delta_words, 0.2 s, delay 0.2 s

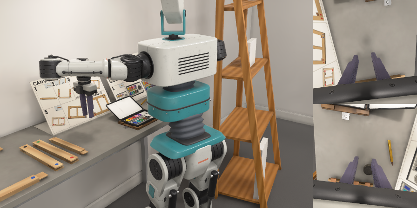R -18 664 1956, 0 100 -1, -77 0 64, 38. L -370 637 1568, 0 100 0, 76 0 -65, 38. Base. Camera 745, -1 35 93, 100 4 0

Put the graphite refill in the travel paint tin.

R right 14 down 19 away 59 tipaway 0 L right 0 B500500500
